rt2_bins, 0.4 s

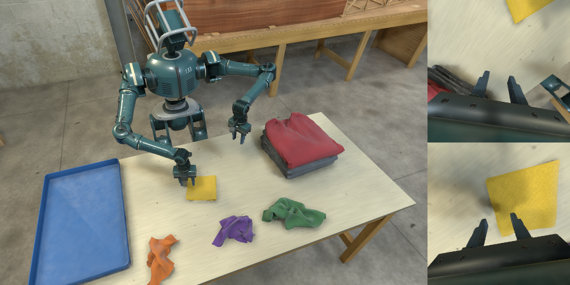R 513 -81 849, 2 7 -100, 34 94 7, 50. L 446 222 1007, 0 0 -100, -88 -48 0, 40. Base. Camera 1319 -226 1938, -67 24 -70, 34 94 0

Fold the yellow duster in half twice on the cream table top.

0 129 132 105 128 128 128 140 128 128 128 128 128 128 161 128 128 128
